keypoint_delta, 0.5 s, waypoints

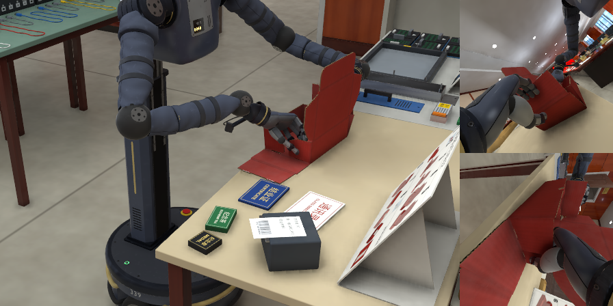R 207 791 1554, 60 66 -44, 57 3 82, 0, tips 16 38 124, 21 50 125, 3 50 123, -13 49 121, -28 49 109. L 347 731 1806, -34 57 -75, 35 81 47, 45, tips 15 -17 124, 21 -76 125, 4 -77 126, -12 -77 122, -27 -79 109. Base. Camera 1624, 1 46 89, 100 -1 0

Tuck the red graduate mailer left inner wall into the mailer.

R500504498499501499499501499t507537480i498480491m502492495r500497498l500500500 L460492444519519525513539517t500500500i500500500m500500500r500499500l500500500 B500500500
